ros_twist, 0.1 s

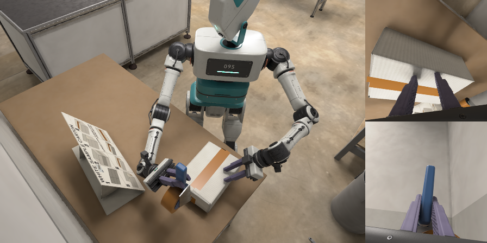R 700 -171 1117, 43 62 66, 82 -57 0, 22. L 555 17 901, 0 -59 -81, 100 0 0, 40. Base. Camera 1043 -171 1853, -63 -2 -78, -7 100 3

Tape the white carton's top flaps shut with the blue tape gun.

right_twist: {linear: {x: 0.019, y: -0.008, z: -0.148}, angular: {x: 0.04, y: 0.05, z: -0.01}}
right_gripper: {position: 0.000}
left_twist: {linear: {x: 0.000, y: 0.000, z: 0.000}, angular: {x: 0.00, y: 0.00, z: 0.00}}
left_gripper: {position: 0.040}
cmd_vel: {linear: {x: 0.000, y: 0.000}, angular: {z: 0.00}}
